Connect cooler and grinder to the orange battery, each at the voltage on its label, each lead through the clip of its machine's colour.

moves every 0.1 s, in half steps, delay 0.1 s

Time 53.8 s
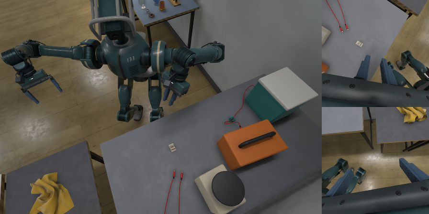C561 R347665358523590464416500445110e301653434 L497654339469591471431500573026e555645402

B504503513
B507507523
B510510534
L502500499 B513512543
B515514551
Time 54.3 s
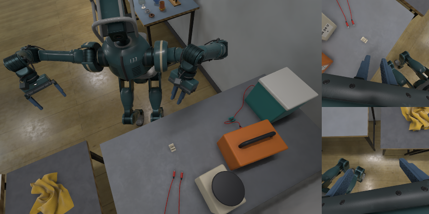C561 R362665344527590467423500436110e307653417 L513654342473591468423500564026e563645410

B518517558
B519519565
B521521571
B522522576
B523524580
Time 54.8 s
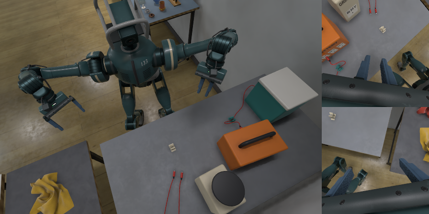C561 R395665320534591474439500420110e328653376 L543654352481591462411500546026e578645431

B524524583
B524525584
B524525583
L500500500 B524524582
B523523580
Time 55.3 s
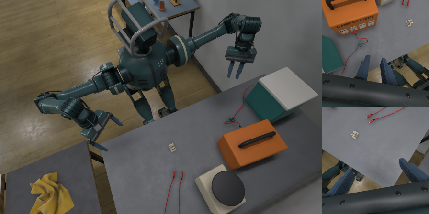C561 R449665301540591486466500406110e367653335 L579654377493591458401500517026e589645462

B522522576
B521521572
B520519566
B518517559
B515515551
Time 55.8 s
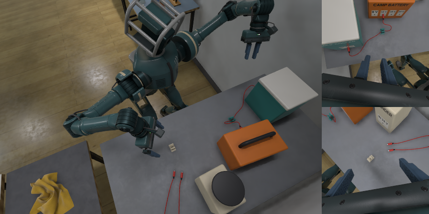C561 R499665299542591497493500400110e408653310 L605654407504591458401500490026e590645490

B512513543
B510510534
B508507525
B505504515
hold
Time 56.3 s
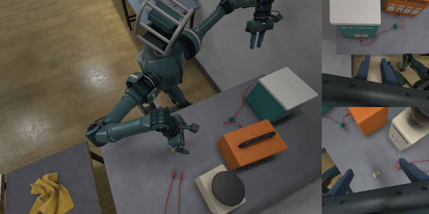C561 R516665302542591501503500400110e428653303 L611654419508591459402500480026e589645502

hold
hold
hold
hold
R497520487500486497492
